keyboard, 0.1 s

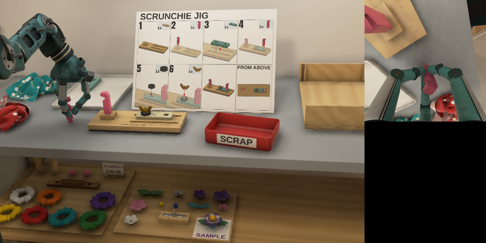R -347 498 1155, -10 99 -7, -94 -12 -33, 10, tips 0 -9 150, 13 7 150, -13 8 150. Camera 541, -3 43 90, 100 6 0

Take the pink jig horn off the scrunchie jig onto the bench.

> f1 x10
